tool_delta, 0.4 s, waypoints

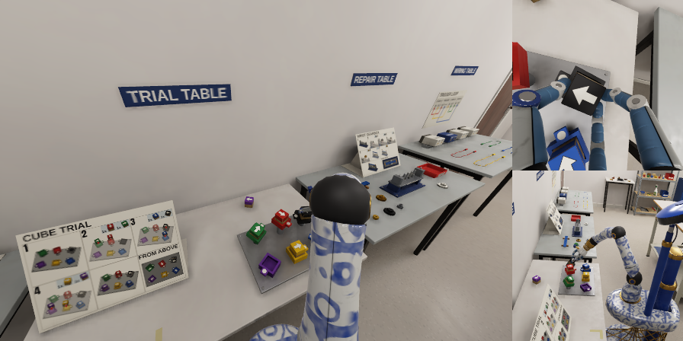R 259 572 601, -17 78 60, 98 9 17, 36, tips 0 -51 146, 12 6 146, -12 6 146. Base. Camera 678, 0 50 87, 100 0 0

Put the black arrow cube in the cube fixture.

R495500511500500500485t500505499i500497500m501497499 B500500500
